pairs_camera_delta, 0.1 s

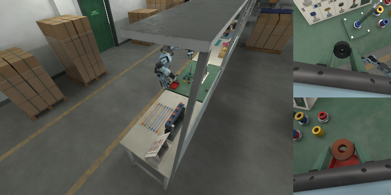R 577 -289 2193, 78 49 39, -8 70 -71, 56. L 879 -774 2431, 23 93 27, -93 29 -21, 38. Base. Camera 2272, -7 -72 -69

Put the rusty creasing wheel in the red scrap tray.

R: position x=-27 y=+16 z=+4 rotation rx=+0.3 ry=-1.9 rz=+3.1 grip=-10 | L: position x=+0 y=+0 z=+0 grip=-6
